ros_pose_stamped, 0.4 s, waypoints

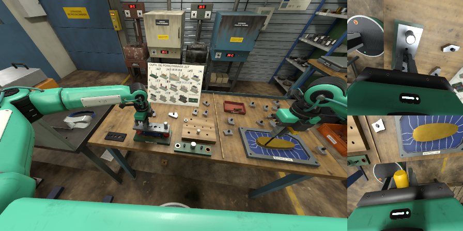R 436 -411 218, 0 0 -100, -2 -100 0, 19. L 543 176 116, -1 0 -100, 100 -9 -1, 12. Base. Head 3 46. Camera 136 3 616, 69 4 -72, 5 -100 0
right_pose: {position: {x: 0.4362, y: -0.4113, z: 0.2175}, orientation: {x: -1.000, y: 0.008, z: -0.001, w: 0.001}}
right_gripper: {position: 0.0186}
left_pose: {position: {x: 0.5426, y: 0.1763, z: 0.1159}, orientation: {x: -0.739, y: -0.673, z: 0.006, w: 0.004}}
left_gripper: {position: 0.0124}
base: {forward: 0.0000, left: 0.0000, turn_left: 0.000}
head: {pan: 0.051, tilt: 0.798}

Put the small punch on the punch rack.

right_pose: {position: {x: 0.4360, y: -0.4112, z: 0.2178}, orientation: {x: -1.000, y: 0.008, z: -0.001, w: 0.001}}
right_gripper: {position: 0.0113}
left_pose: {position: {x: 0.5426, y: 0.1765, z: 0.1348}, orientation: {x: -0.739, y: -0.673, z: 0.005, w: 0.003}}
left_gripper: {position: 0.0000}
base: {forward: 0.0000, left: 0.0001, turn_left: 0.000}
head: {pan: 0.053, tilt: 0.798}
